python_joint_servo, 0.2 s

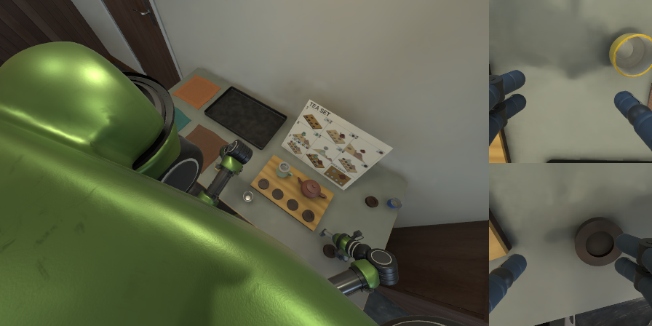R joints 32 -23 118 40 -105 80, 299 -277 64, 1 0 -100, -26 -97 0, 78, tips 0 -48 145, 12 47 146, -12 47 146. L joints 3 -23 127 -39 -96 -104, 313 301 109, 0 -1 -100, 7 100 -1, 79, tips 0 48 145, 12 -47 147, -12 -47 147. Torso joints 689. Base. Head 37 65. Camera 79 37 893, 33 25 -91, 61 -80 0
right.servo_j([0.562, -0.396, 2.067, 0.694, -1.834, 1.399])
right.gripper.move(0.078)
right.move_thumb(0.000, -0.048, 0.145)
right.move_index(0.012, 0.047, 0.146)
right.move_middle(-0.012, 0.047, 0.146)
left.servo_j([0.053, -0.407, 2.208, -0.685, -1.670, -1.814])
left.gripper.move(0.079)
left.move_thumb(0.000, 0.048, 0.145)
left.move_index(0.012, -0.047, 0.147)
left.move_middle(-0.012, -0.047, 0.147)
torso.move(0.689)
base.move(0.000, 0.000, 0.000)
head.move(0.651, 1.140)

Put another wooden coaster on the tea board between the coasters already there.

right.servo_j([0.665, -0.378, 2.013, 0.669, -1.884, 1.280])
right.gripper.move(0.079)
right.move_thumb(0.000, -0.049, 0.145)
right.move_index(0.012, 0.046, 0.146)
left.servo_j([0.184, -0.380, 2.190, -0.701, -1.712, -1.786])
